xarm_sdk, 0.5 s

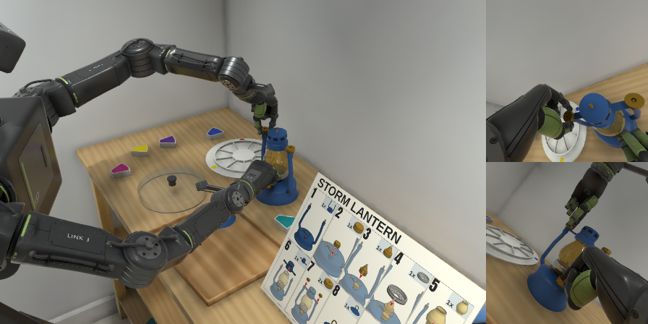R 616 220 68, 42 56 -72, 43 57 70, 0, tips 21 44 81, 17 48 124, 6 44 74, -10 40 66, -22 38 60. L 624 314 184, 0 0 -100, -72 -69 0, 7, tips 10 -31 124, 21 -62 126, 7 -44 70, -10 -42 61, -22 -41 55. Base. Camera 483 -962 870, 5 85 -53, 100 -7 -2
right.set_servo_cartesian([616.4, 219.6, 68.4, 135.7, -0.3, 143.2])
right.set_gripper_position(0)
right.move_thumb(21.1, 43.7, 80.6)
right.move_index(17.1, 47.8, 124.5)
right.move_middle(5.8, 43.9, 74.3)
right.move_ring(-10.2, 40.3, 66.2)
right.move_little(-22.1, 38.4, 59.8)
left.set_servo_cartesian([623.6, 314.0, 183.7, 179.9, -0.2, -46.2])
left.set_gripper_position(62)
left.move_thumb(10.2, -31.2, 124.3)
left.move_index(21.0, -62.2, 125.5)
left.move_middle(6.7, -44.3, 70.2)
left.move_ring(-9.9, -42.1, 61.4)
left.move_little(-21.7, -40.7, 55.5)
base.move(0.0, 0.0, 0.0)

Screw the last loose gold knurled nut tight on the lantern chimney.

right.set_servo_cartesian([618.2, 215.9, 51.6, 137.1, 0.0, 142.6])
right.move_thumb(21.1, 43.9, 80.6)
right.move_index(21.2, 31.9, 117.4)
right.move_middle(5.8, 43.9, 74.2)
right.move_ring(-10.3, 39.5, 66.5)
right.move_little(-21.8, 39.1, 60.3)
left.set_servo_cartesian([624.5, 315.1, 182.3, 179.9, -0.1, -46.2])
left.set_gripper_position(0)
left.move_thumb(0.0, -35.1, 123.7)
left.move_index(29.7, -58.8, 125.4)
left.move_middle(6.6, -44.3, 69.9)
left.move_ring(-10.0, -42.1, 60.8)
left.move_little(-21.4, -40.8, 55.6)
